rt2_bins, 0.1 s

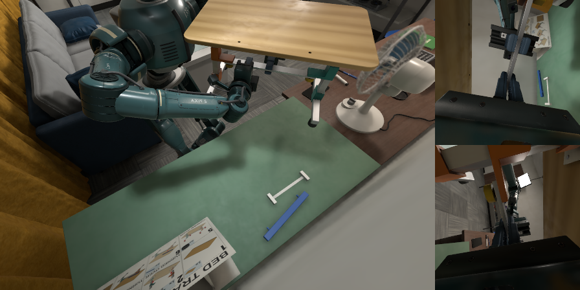R 414 12 310, -32 95 0, 1 0 100, 6. L 482 21 308, 31 -95 -1, -2 0 -100, 6. Base. Camera 671 -506 697, -34 43 -83, 82 57 -4

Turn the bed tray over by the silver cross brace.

0 128 128 128 128 128 128 254 128 128 128 128 128 128 255 128 128 128
